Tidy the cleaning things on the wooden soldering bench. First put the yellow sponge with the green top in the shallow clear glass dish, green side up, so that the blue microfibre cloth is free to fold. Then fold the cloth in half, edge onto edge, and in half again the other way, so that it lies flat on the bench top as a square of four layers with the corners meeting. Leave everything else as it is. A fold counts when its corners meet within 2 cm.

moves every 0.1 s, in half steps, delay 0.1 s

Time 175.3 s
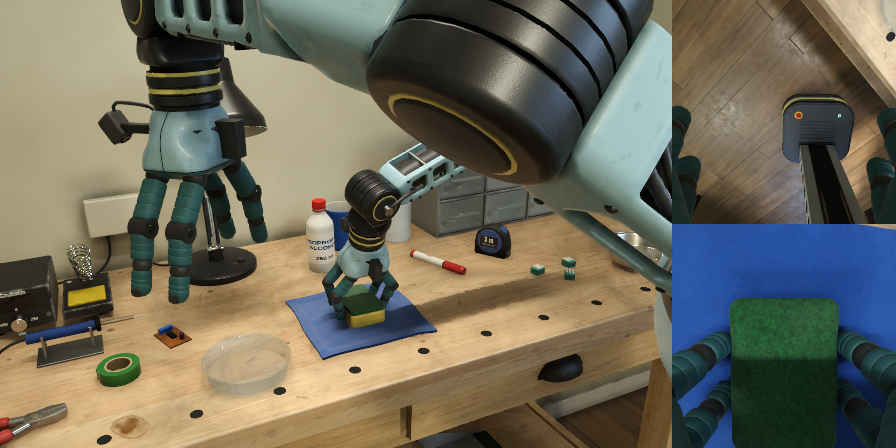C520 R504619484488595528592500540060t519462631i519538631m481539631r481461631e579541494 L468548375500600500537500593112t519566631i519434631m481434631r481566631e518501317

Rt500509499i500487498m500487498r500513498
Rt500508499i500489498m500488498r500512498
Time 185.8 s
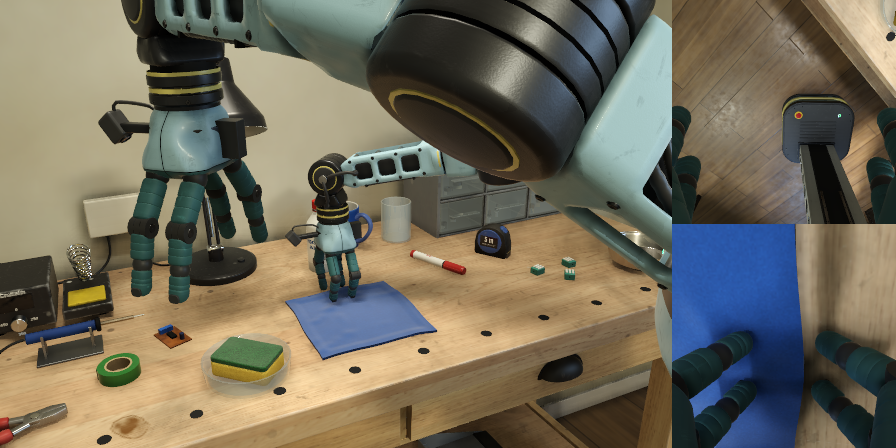C520 R495623505503600495464505593038t519473631i519527631m481527631r481473631e564553481 L468548375500600500537500593112t519566631i519434631m481434631r481566631e518501317

Rt500502500i500497500m500497500r500503500
R505502493t500505499i500493499m500493499r500507499
R506502492
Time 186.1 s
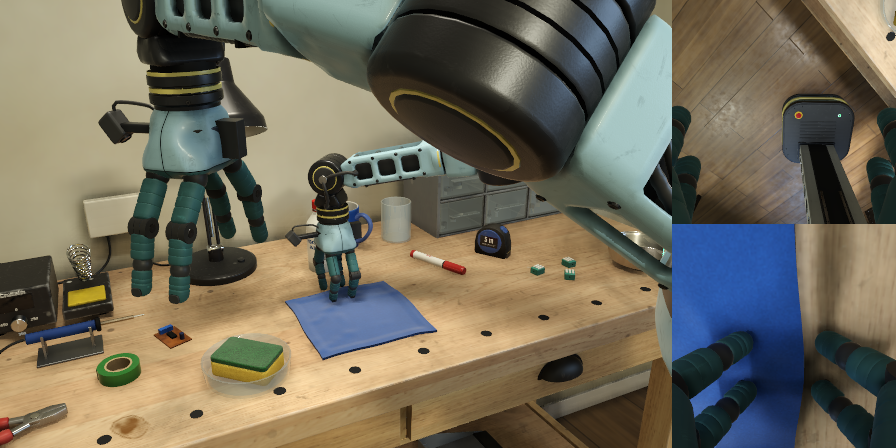C520 R495623505502600495465505593037t519474631i519527631m481526631r481474631e564553480 L468548375500600500537500593112t519566631i519434631m481434631r481566631e518501317

R508502490t500505499i500494499m500493499r500507499
R507502492t500504499i500495499m500495499r500505499
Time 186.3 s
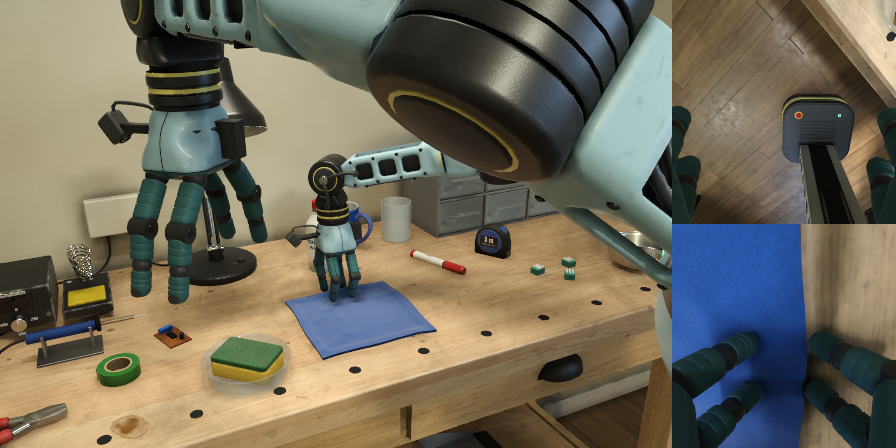C520 R496623505503600495464505593029t519477630i519522630m481522630r481478630e565553481 L468548375500600500537500593112t519566631i519434631m481434631r481566631e518501317

R507500492m500496499r500505499
R507500492t500503500i500496500m500496499
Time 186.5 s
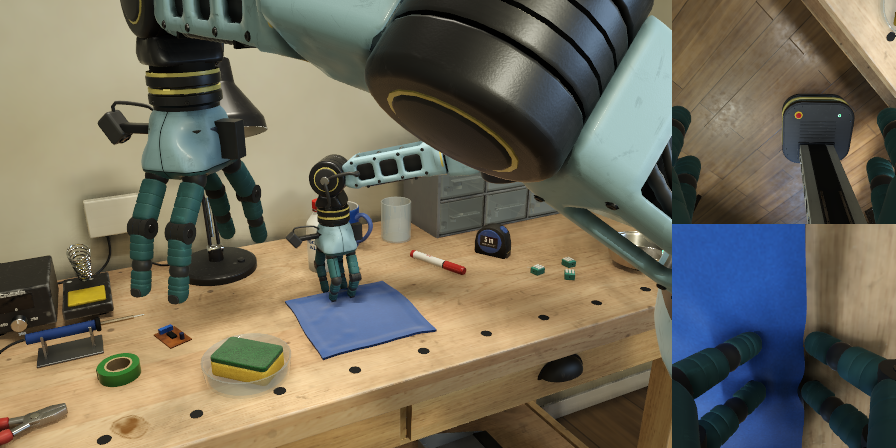C520 R496623504503600495464506593024t519479630i519520630m481519630r481480630e566552482 L468548375500600500537500593112t519566631i519434631m481434631r481566631e518501317

R506502492
R506502492m500497500r500503500
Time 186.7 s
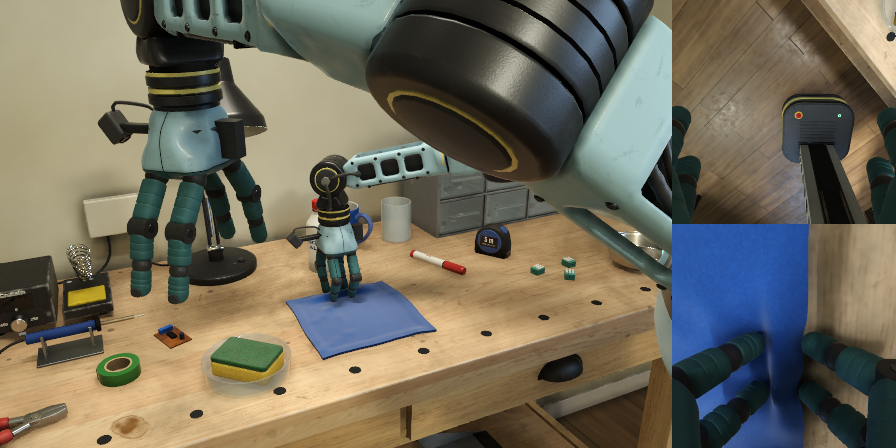C520 R496623504503600495464506593020t519481629i519518630m481517629r481482629e566552483 L468548375500600500537500593112t519566631i519434631m481434631r481566631e518501317

R506502492t500502500i500498500m500497500r500503500
R507502492i500497499
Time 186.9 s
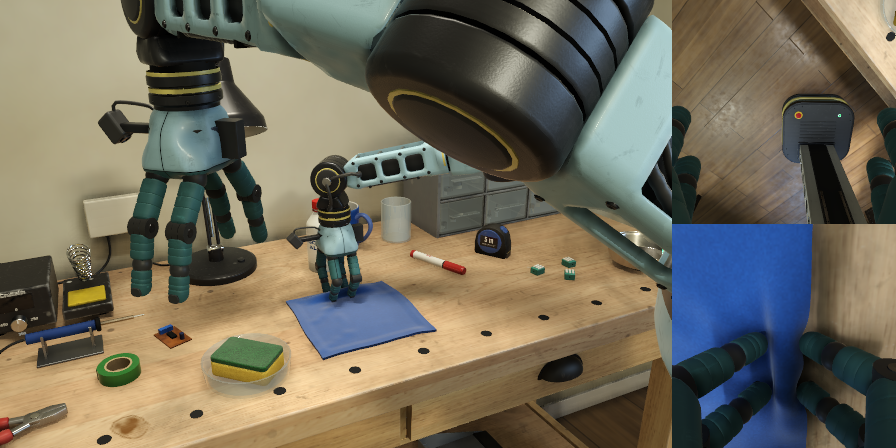C520 R496623503502600495464505593018t519483629i519517630m481516629r481484629e567552483 L468548375500600500537500593112t519566631i519434631m481434631r481566631e518501317

R507502492t500501501m500498500r500502500
R506502492t500501501i500497500m500498500
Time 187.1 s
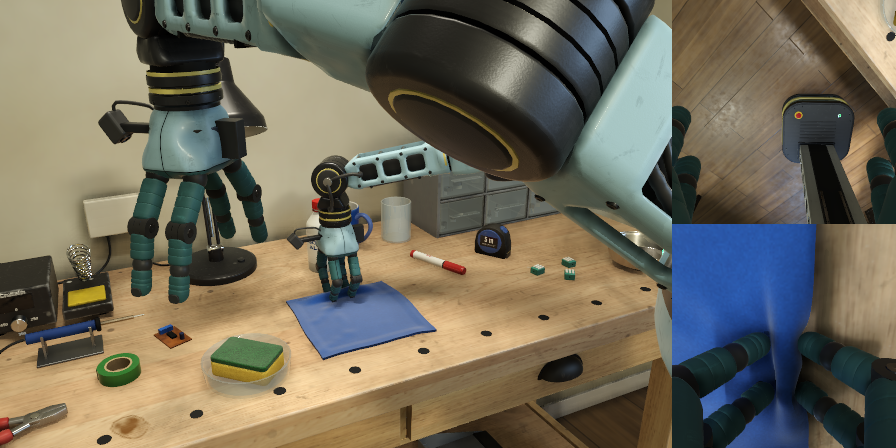C520 R497623503502600495464505593015t519484629i519516629m481515629r481486629e567552484 L468548375500600500537500593112t519566631i519434631m481434631r481566631e518501317

R506502490m500498500r500501500
Rt500501500i500497500m500497499r500502500
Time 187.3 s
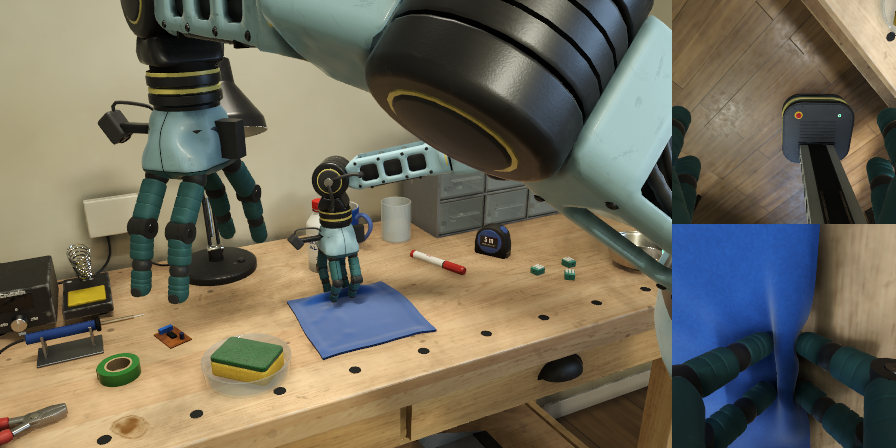C520 R497623502502600495464505593012t519486629i519515629m481514629r481487629e568552485 L468548375500600500537500593112t519566631i519434631m481434631r481566631e518501317

hold
Ri500497499r500502500
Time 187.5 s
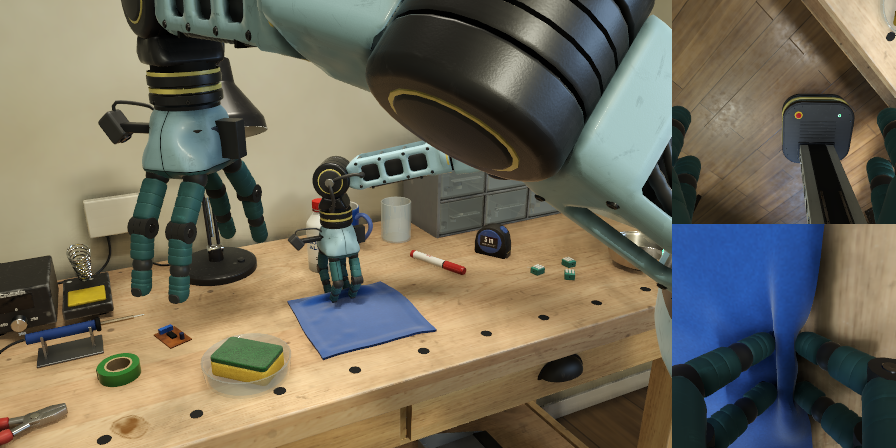C520 R497623502502600495464505593011t519487629i519514630m481513629r481488629e568552485 L468548375500600500537500593112t519566631i519434631m481434631r481566631e518501317

Rm500497500
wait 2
Rt500500501
R504490495502500501500r500502500
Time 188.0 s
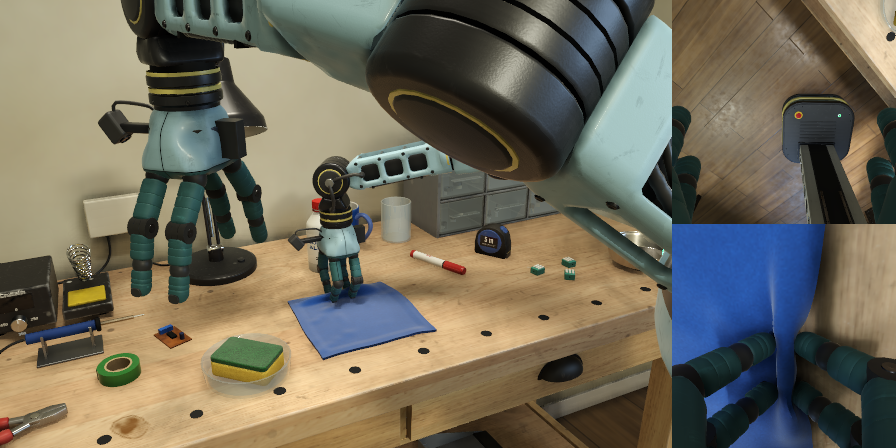C520 R497623501502600495464506593010t519487629i519514629m481511629r481488629e569552485 L468548375500600500537500593112t519566631i519434631m481434631r481566631e518501317

R507472488504500502500t500501501
R514452477506498502500i500496500
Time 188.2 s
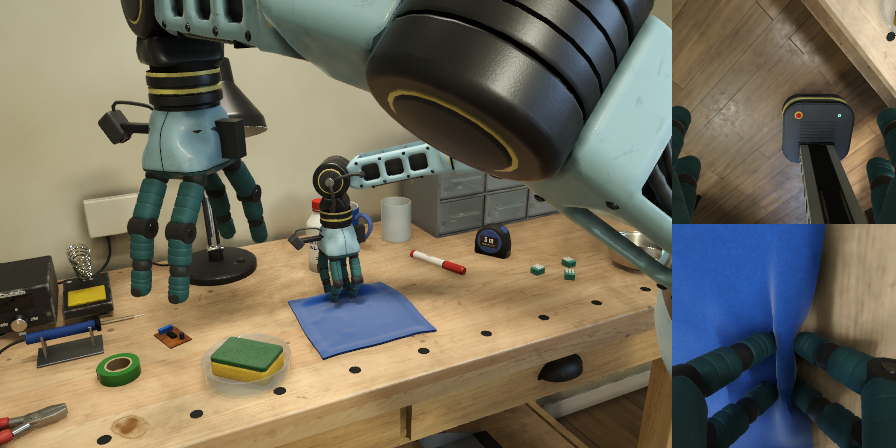C520 R497623501502600496464505593010t519487630i519514629m481511629r481488629e569552485 L468548375500600500537500593112t519566631i519434631m481434631r481566631e518501317

R519436465507498503500t500502499m500498499r500503499
R524430452511498505500t500503499m500497499
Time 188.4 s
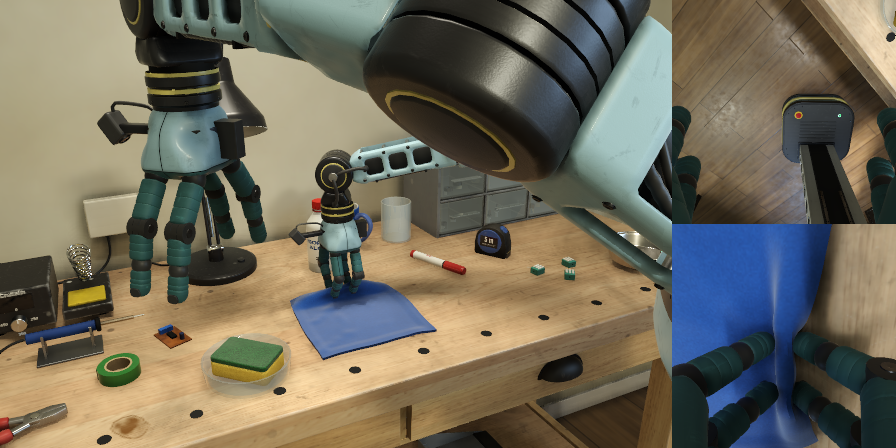C520 R498619499501600497464503593010t519487630i519513629m481511629r481488630e571549488 L468548375500600500537500593112t519566631i519434631m481434631r481566631e518501317

R528434438519500508500i500496499
R529446430522500509500
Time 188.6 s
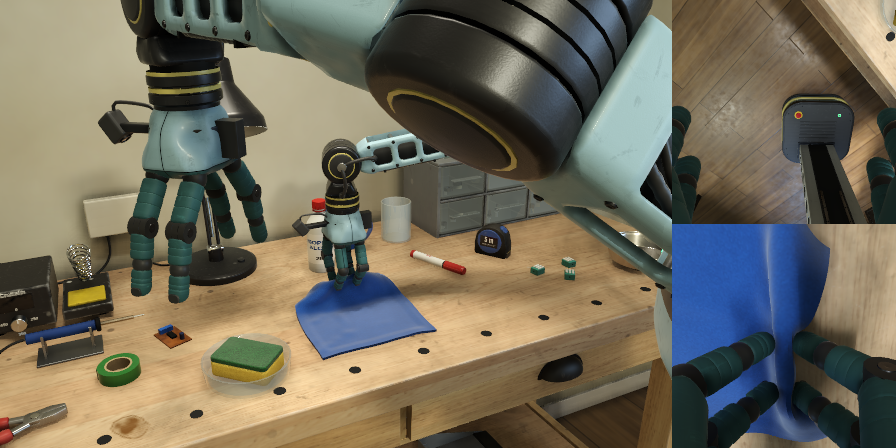C520 R500613496500600501463499593009t519487630i519513630m481511629r481489629e575546491 L468548375500600500537500593112t519566631i519434631m481434631r481566631e518501317

R530460426522500509500
R525474439519500508500
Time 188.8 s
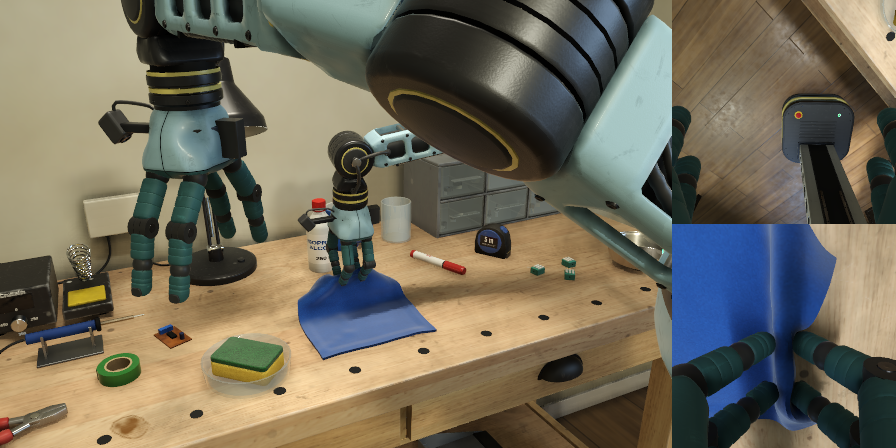C520 R502608490496600509464491593009t519487630i519513630m481510629r481489629e579543494 L468548375500600500537500593112t519566631i519434631m481434631r481566631e518501317

R515486463
hold
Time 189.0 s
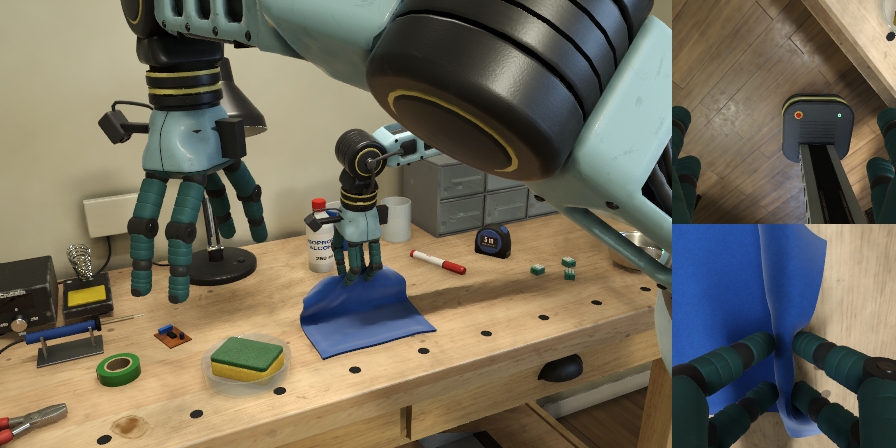C520 R504606485494599514464485592009t519487630i519512630m481510629r481489629e581541495 L468548375500600500537500593112t519566631i519434631m481434631r481566631e518501317

hold
hold
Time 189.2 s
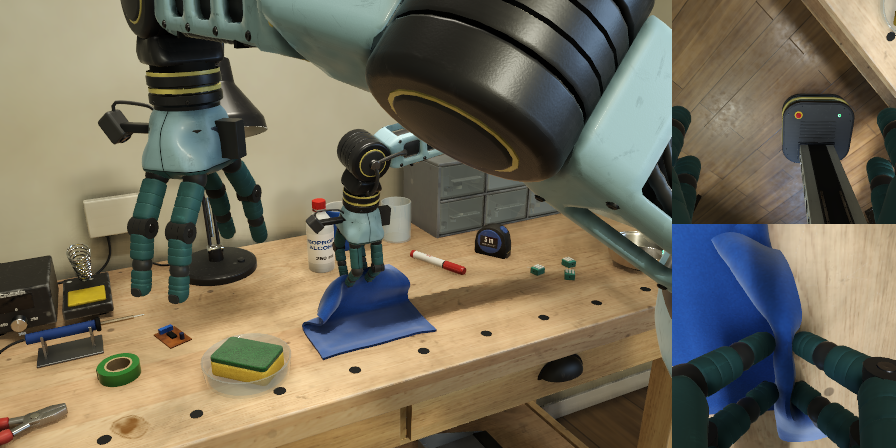C520 R504606484494599515464484592009t519487630i519512630m481510629r481489629e581540495 L468548375500600500537500593112t519566631i519434631m481434631r481566631e518501317

hold
hold
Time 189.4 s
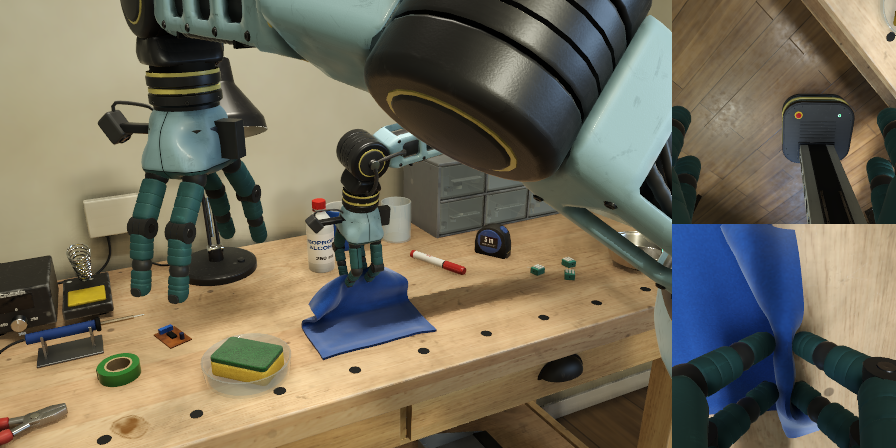C520 R504606484494599515464484592009t519487630i519512630m481510629r481489629e581540495 L468548375500600500537500593112t519566631i519434631m481434631r481566631e518501317

hold
hold
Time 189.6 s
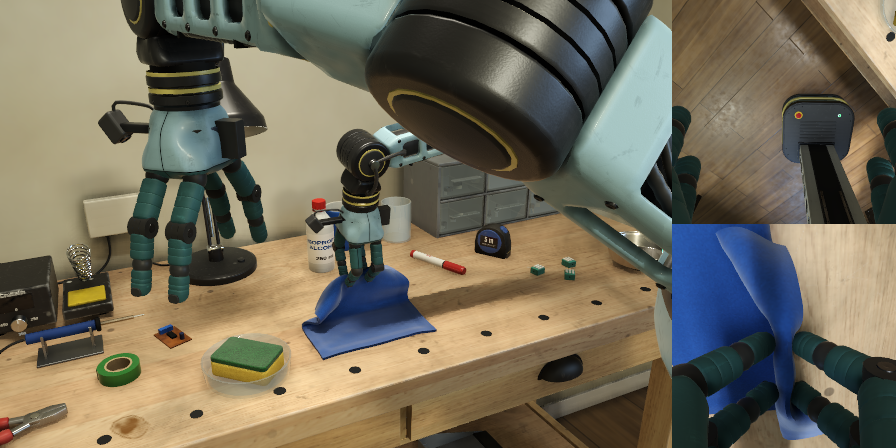C520 R504606484494599515464484592009t519487630i519512630m481510629r481489629e581540495 L468548375500600500537500593112t519566631i519434631m481434631r481566631e518501317

hold
R501500498
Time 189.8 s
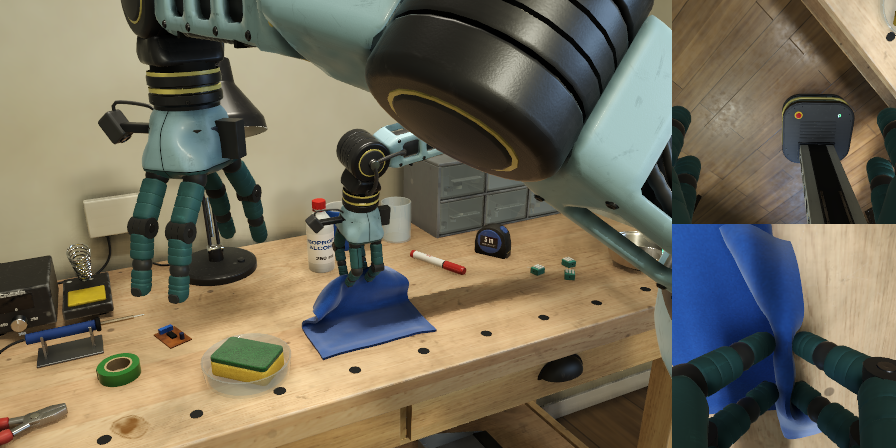C520 R504606484494599515464484592009t519487630i519512630m481510629r481489629e581540495 L468548375500600500537500593112t519566631i519434631m481434631r481566631e518501317

hold
hold
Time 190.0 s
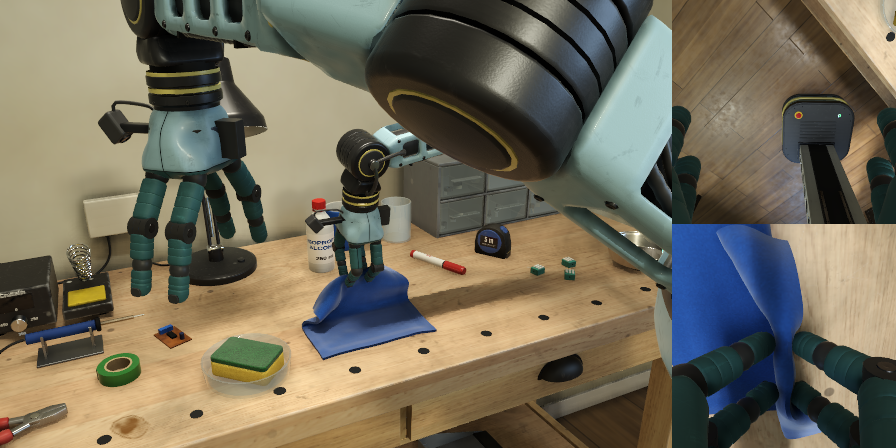C520 R504606484494599515464484592009t519487630i519512630m481510629r481489629e581540495 L468548375500600500537500593112t519566631i519434631m481434631r481566631e518501317

hold
hold
hold
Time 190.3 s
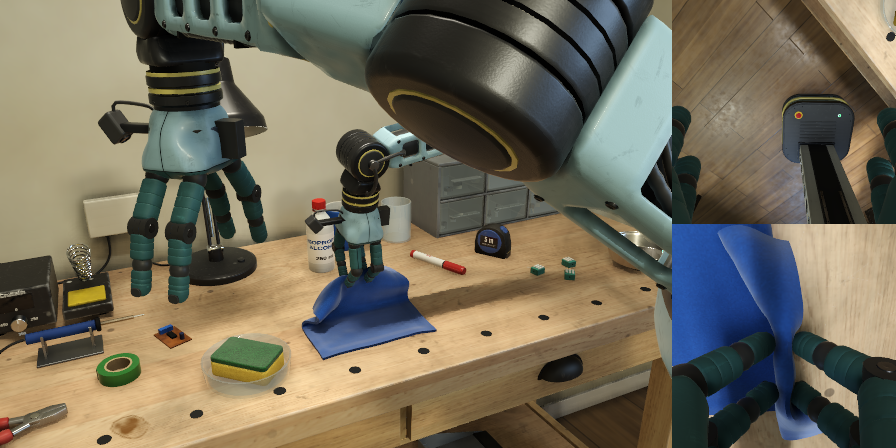C520 R504606484494599515464484592009t519487630i519512630m481510629r481489629e581540495 L468548375500600500537500593112t519566631i519434631m481434631r481566631e518501317

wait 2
R511504479510498502500
R519512458521498507500
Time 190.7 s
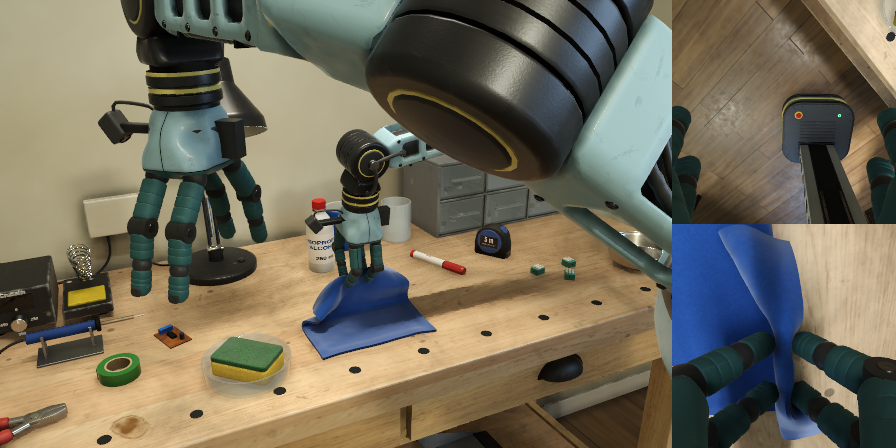C520 R504606484494599515464484592009t519487630i519512630m481510629r481489629e581540495 L468548375500600500537500593112t519566631i519434631m481434631r481566631e518501317

R526520442530496510500
R528524438533494514500
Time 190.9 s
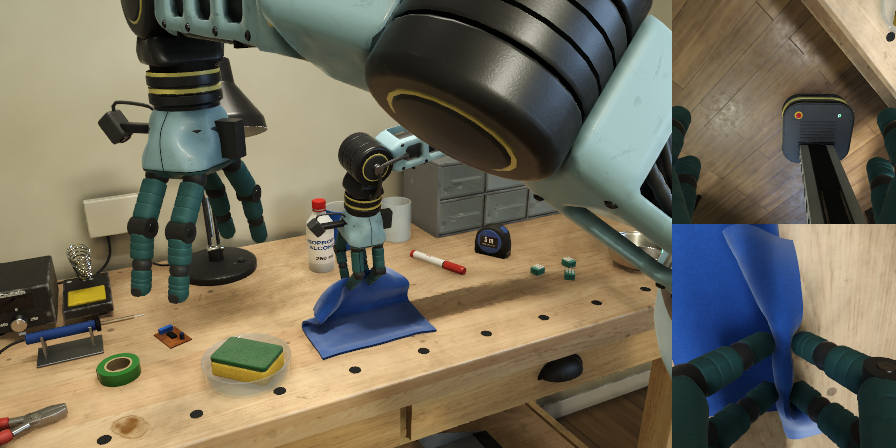C520 R505607481493598519464479591009t519487630i519512630m481510629r481489629e581540495 L468548375500600500537500593112t519566631i519434631m481434631r481566631e518501317

R523528444526494511500r500503499
R519530454517496507500
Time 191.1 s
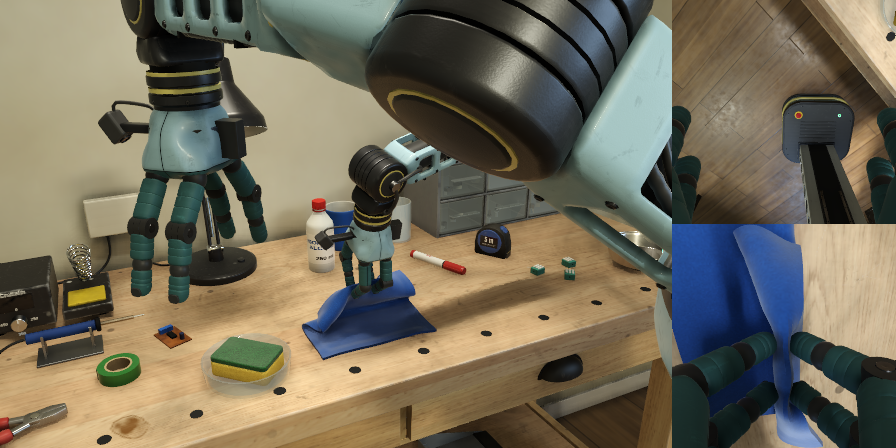C520 R508609476489595529463469588006t519488630i519511629m481510629r481489629e580540495 L468548375500600500537500593112t519566631i519434631m481434631r481566631e518501317

R517534464
R515536469
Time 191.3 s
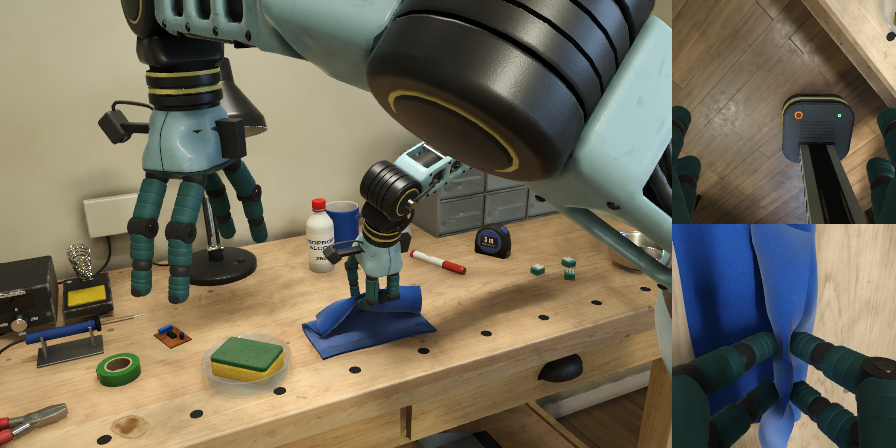C520 R509612472485593535463462585006t519488630i519510629m481510629r481489629e579541494 L468548375500600500537500593112t519566631i519434631m481434631r481566631e518501317

R513538473m500497499
R511534479500500500500
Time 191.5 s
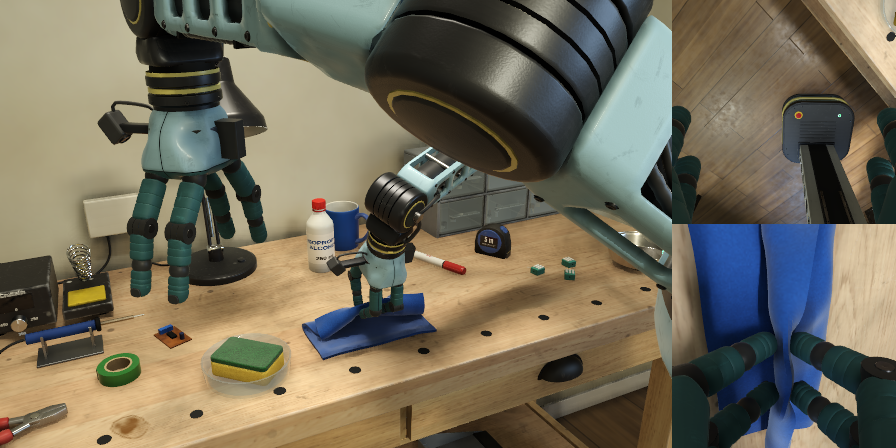C520 R510615470485592536463461584006t519488630i519510629m481510629r481489629e578542493 L468548375500600500537500593112t519566631i519434631m481434631r481566631e518501317

R508522486t500499500i500501500m500501500r500500501
Rt500494501i500507501m500507501r500494501
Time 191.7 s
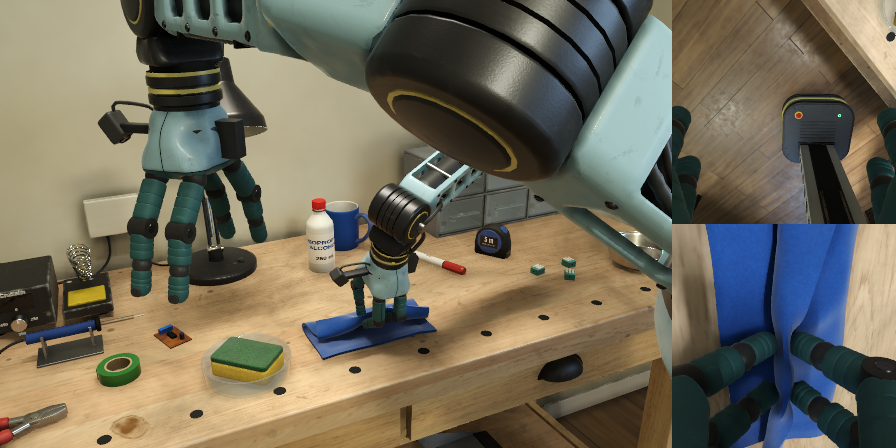C520 R511618468485592536463461585006t519488630i519510629m481510629r481489629e577543493 L468548375500600500537500593112t519566631i519434631m481434631r481566631e518501317

R503502497t500490501i500511502m500511502r500490502
Rm500510502r500490501
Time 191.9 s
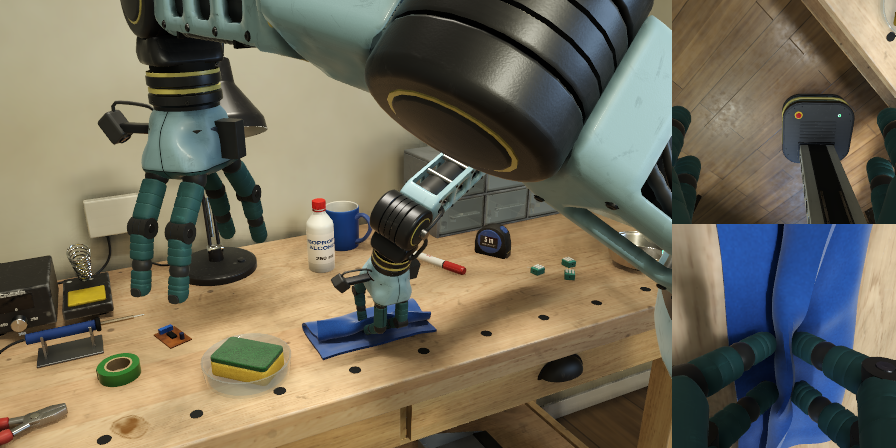C520 R512619467485592536463461584009t519487630i519512630m481512629r481488630e577544492 L468548375500600500537500593112t519566631i519434631m481434631r481566631e518501317

Ri500507501m500507501
hold
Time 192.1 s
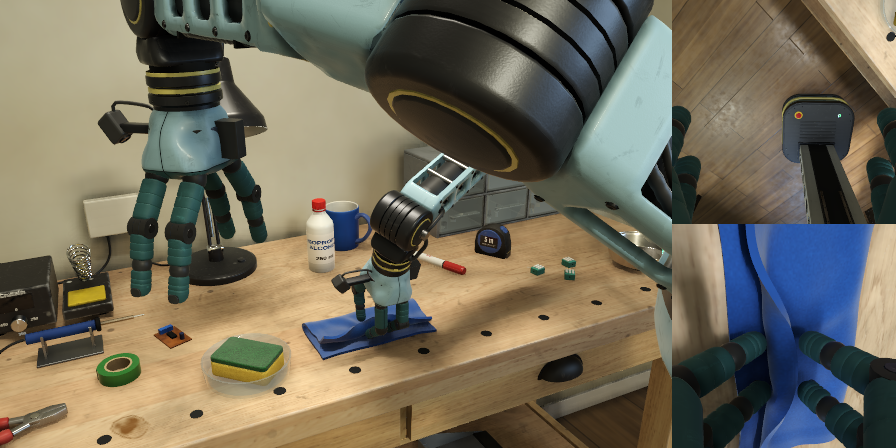C520 R512619467485592536463461584022t519480631i519519631m481519631r481482631e577544492 L468548375500600500537500593112t519566631i519434631m481434631r481566631e518501317

hold
hold
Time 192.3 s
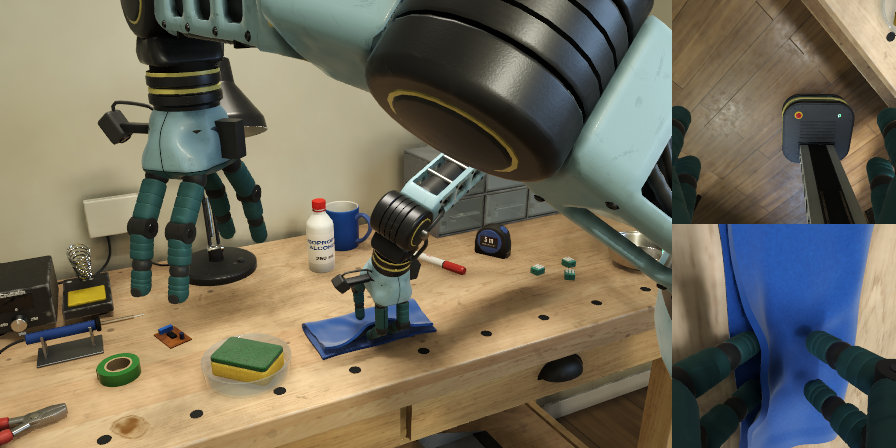C520 R512619467485592536463461584027t519478631i519522631m481522631r481478631e577544492 L468548375500600500537500593112t519566631i519434631m481434631r481566631e518501317

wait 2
R508494486494500500500
R512490470486500497500
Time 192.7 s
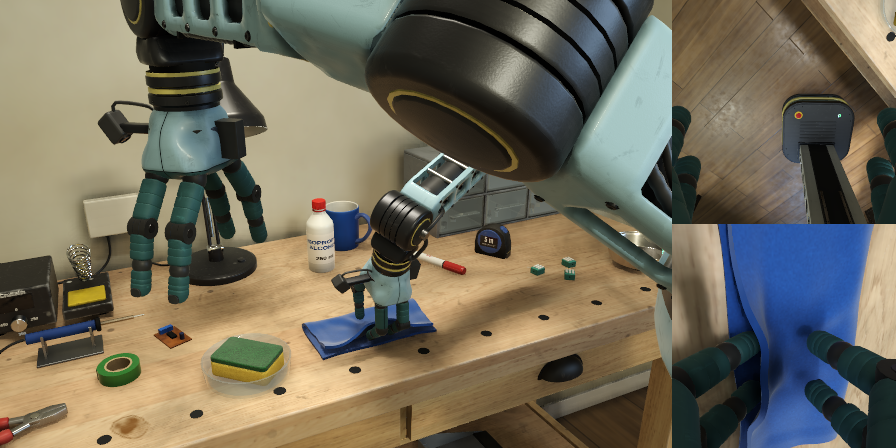C520 R512619467485592536463461585028t519478631i519522631m481522631r481478631e577544492 L468548375500600500537500593112t519566631i519434631m481434631r481566631e518501317

R517486457481500494500
R521484455478500491500t500494500i500506500m500506500r500494500
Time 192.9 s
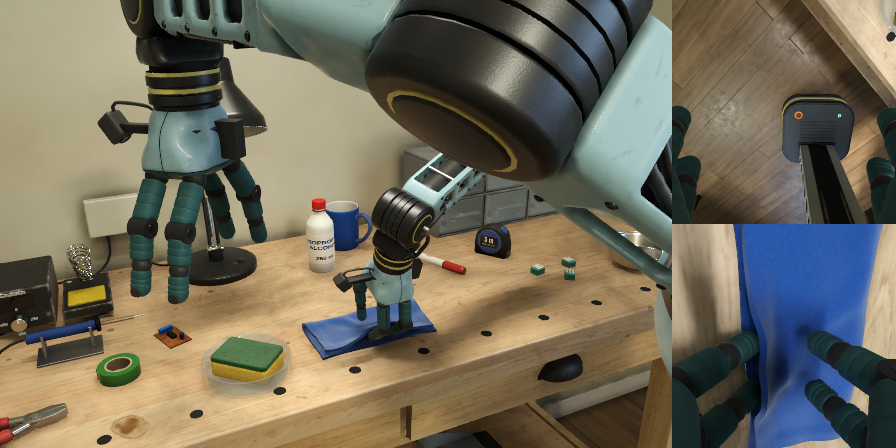C520 R513618464486594531463466586028t519478631i519522631m481522631r481478631e577544493 L468548375500600500537500593112t519566631i519434631m481434631r481566631e518501317

R519476458476500490500t500490500i500510500m500510500r500490500
R514464467472500489500t500495500i500505500m500505500r500495500
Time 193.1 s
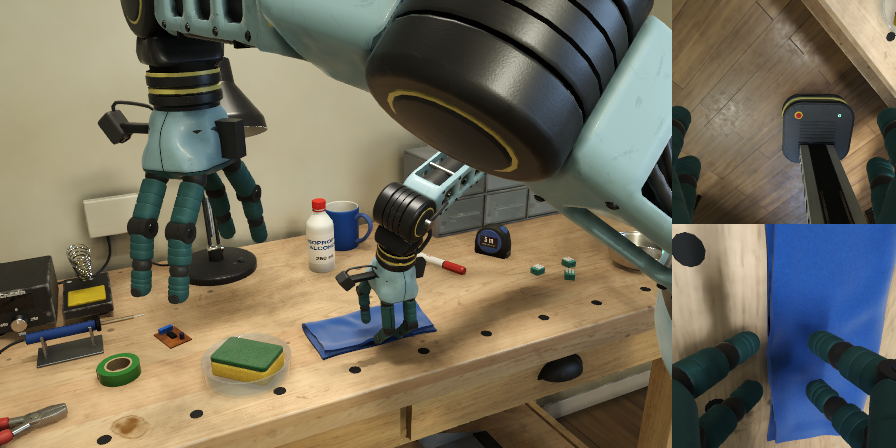C520 R514617460489596525462472588032t519476631i519524631m481524631r481476631e577544493 L468548375500600500537500593112t519566631i519434631m481434631r481566631e518501317

R501442487469502487500t500493500i500508500m500508500r500492500
R487426505469506487500i500505500m500505500
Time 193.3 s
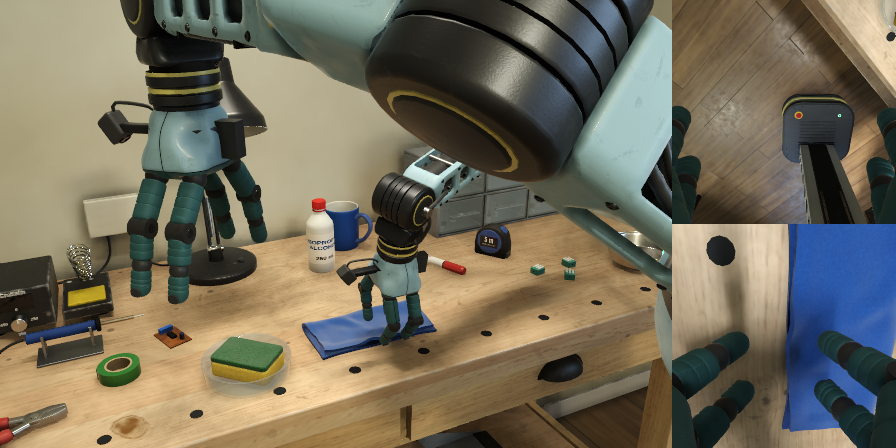C520 R516614457492598518461481590042t519471631i519529631m481529631r481471631e578543494 L468548375500600500537500593112t519566631i519434631m481434631r481566631e518501317

R477436514476528490500e497478497
R475460514487552495500 Le498502504
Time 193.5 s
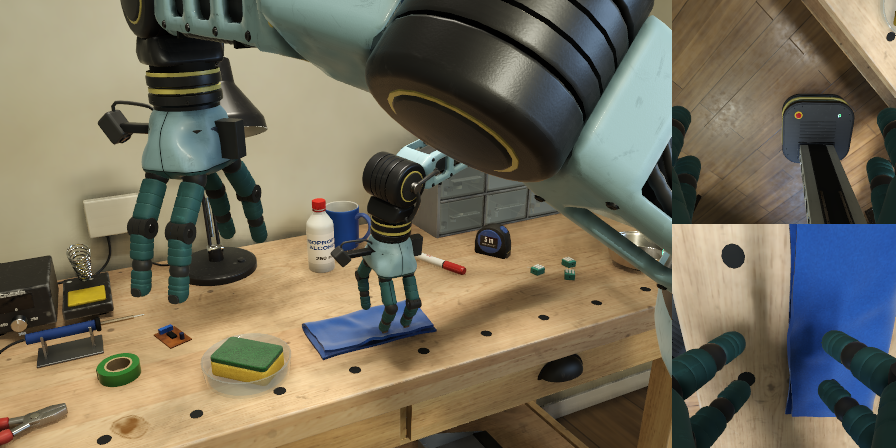C520 R514608458496600509462491592048t519468631i519532631m481532631r481468631e580542494 L468548375500600500537500593112t519566631i519434631m481434631r481566631e518501317

R469482511496570498500
R466490510503576499500
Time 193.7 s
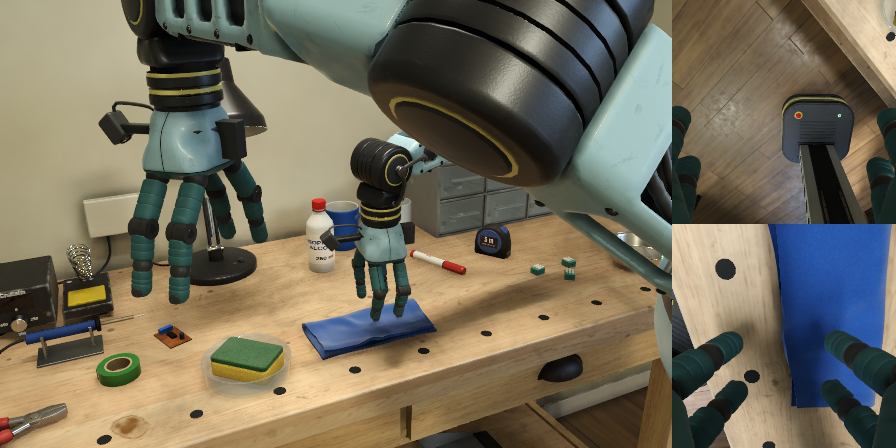C520 R512605459499600505478494597050t519467631i519533631m481533631r481467631e579540494 L468548375500600500537500593112t519566631i519434631m481434631r481566631e518501317

R463496511504578500500
R461496512504578500500
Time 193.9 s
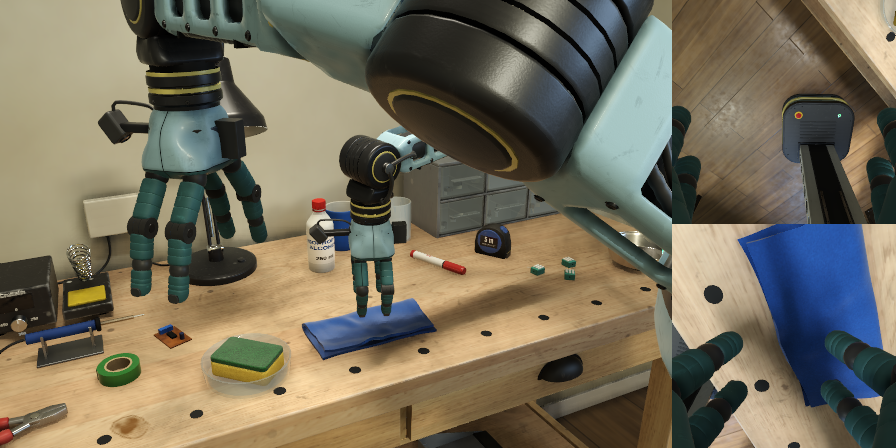C520 R509604460501600506500494600050t519467631i519533631m481533631r481467631e577539492 L468548375500600500537500593112t519566631i519434631m481434631r481566631e518501317

R460496514504578500500
R458496513503578499500
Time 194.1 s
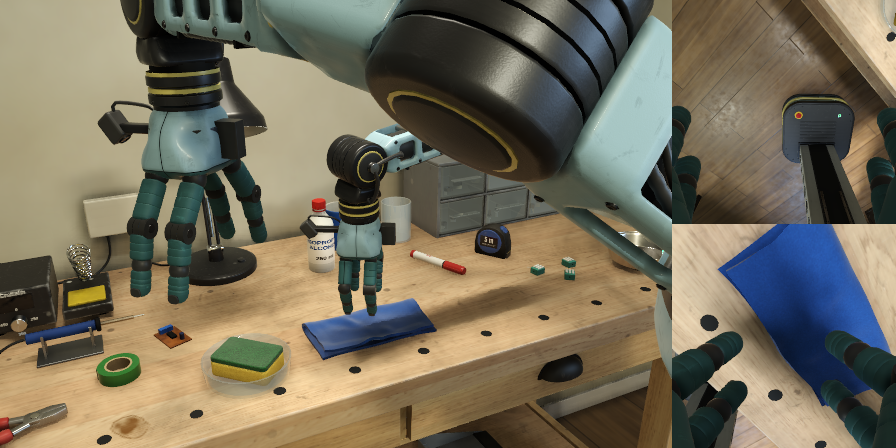C520 R505604461503600507524493597050t519467631i519533631m481533631r481467631e573539490 L468548375500600500537500593112t519566631i519434631m481434631r481566631e518501317

R458496513503578499500
R459496511504578502500
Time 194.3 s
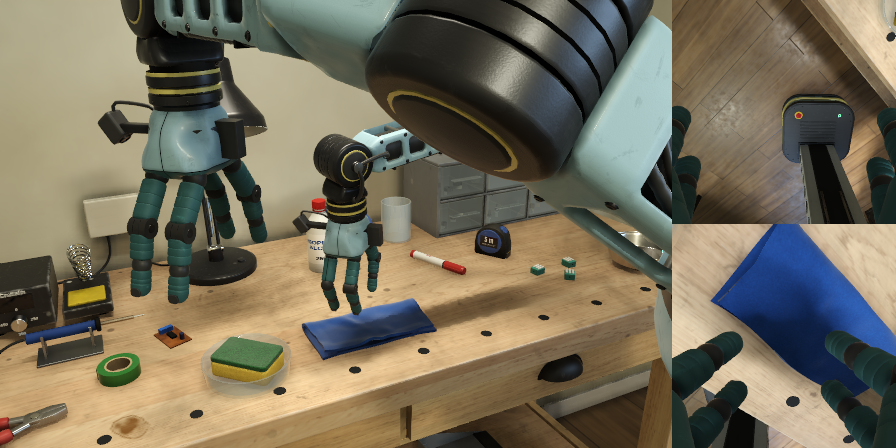C520 R502604462505600507545492589050t519467631i519533631m481533631r481467631e570539487 L468548375500600500537500593112t519566631i519434631m481434631r481566631e518501317

R461496512504576502500
R463496511504576500500
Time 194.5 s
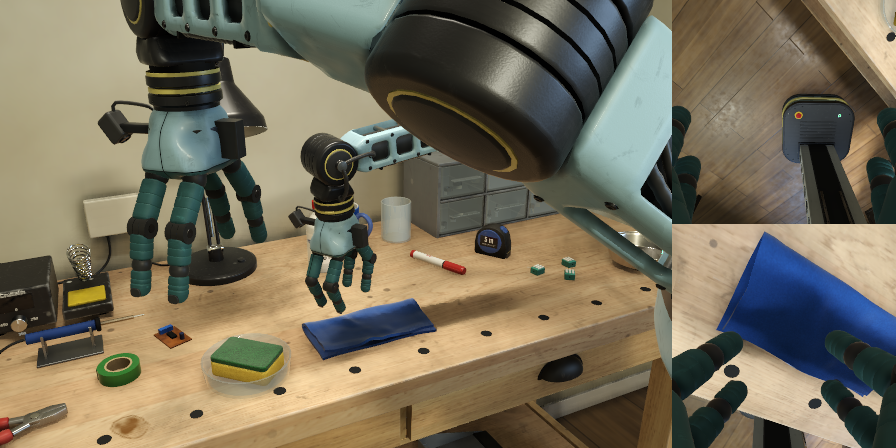C520 R498603463507600506565491576050t519467631i519533631m481533631r481467631e567540485 L468548375500600500537500593112t519566631i519434631m481434631r481566631e518501317

R469498511504572500500
R477504508504566500500
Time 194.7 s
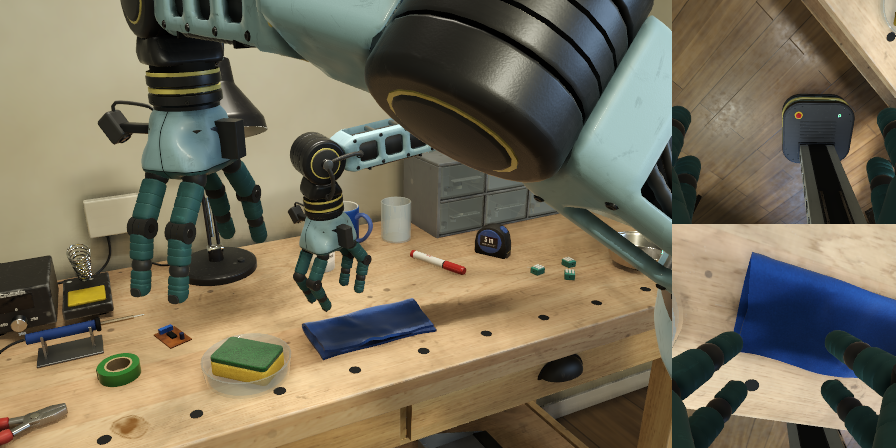C520 R494603464509599505580490559050t519467631i519533631m481533631r481467631e564540482 L468548375500600500537500593112t519566631i519434631m481434631r481566631e518501317

R482518508502548501500
R482530506502528501500
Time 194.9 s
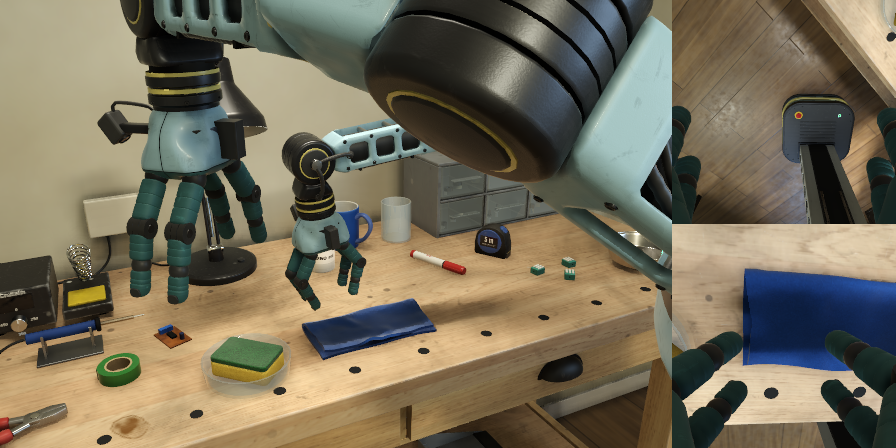C520 R492604465510599505590489543050t519467631i519533631m481533631r481467631e562541479 L468548375500600500537500593112t519566631i519434631m481434631r481566631e518501317

R487528505
hold
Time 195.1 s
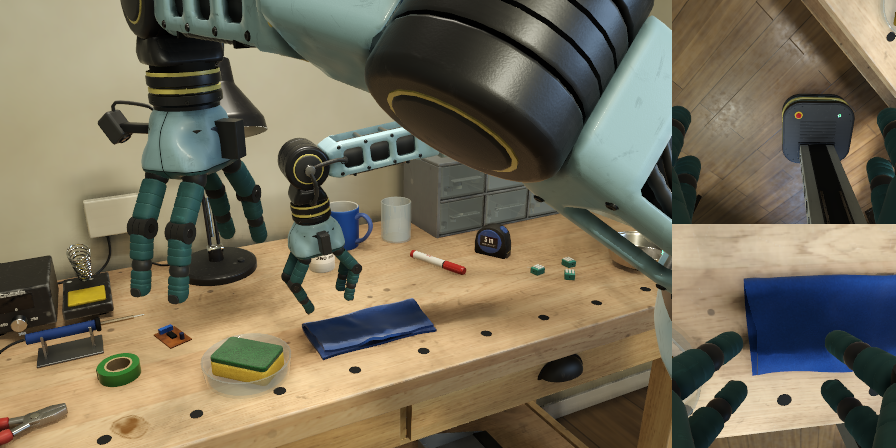C520 R491607465511599504593489536050t519467631i519533631m481533631r481467631e561542477 L468548375500600500537500593112t519566631i519434631m481434631r481566631e518501317

hold
R503500499
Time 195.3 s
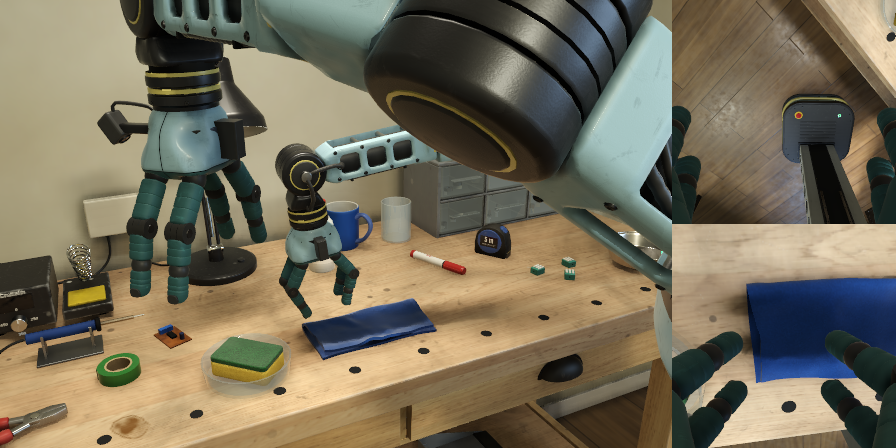C520 R490608465511599504593489535050t519467631i519533631m481533631r481467631e560543476 L468548375500600500537500593112t519566631i519434631m481434631r481566631e518501317

hold
hold
